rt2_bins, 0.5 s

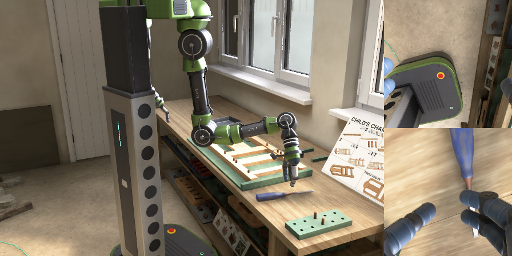R 274 -566 86, 5 3 -100, 57 82 5, 24, tips 0 -21 146, 12 20 147, -12 20 147. L 276 400 115, 0 0 -100, 94 -35 -1, 111, tips 0 65 146, 12 -63 147, -12 -63 147. Base. Camera -853 -1361 774, 59 74 -32, 78 -63 -3

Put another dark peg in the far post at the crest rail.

0 99 54 124 131 125 113 205 128 128 128 128 128 128 128 128 128 128 128 128 128 128 128 31 128 128 128 128 128 128 128 128 128 128 128 128
